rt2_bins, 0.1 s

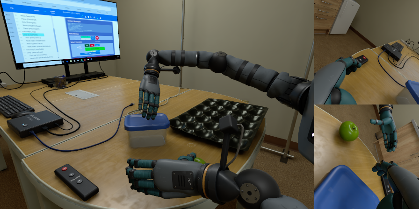R 524 -329 872, 26 1 -97, -4 100 0, 96, tips 15 -31 112, 21 124 111, 4 125 113, -13 126 109, -30 121 88. L 511 -51 856, 8 -92 -37, -100 -9 1, 96, tips 15 31 112, 21 -124 112, 4 -124 114, -13 -125 109, -29 -120 89. Camera 564 331 1132, -10 -94 -33, -99 11 0

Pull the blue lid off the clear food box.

0 128 128 125 128 128 128 0 128 128 128 128 128 128 128 128 128 128 128 128 128 128 128 128 128 128 128 128 128 0 128 128 128 128 128 128 128 128 128 128 128 128 128 128 128
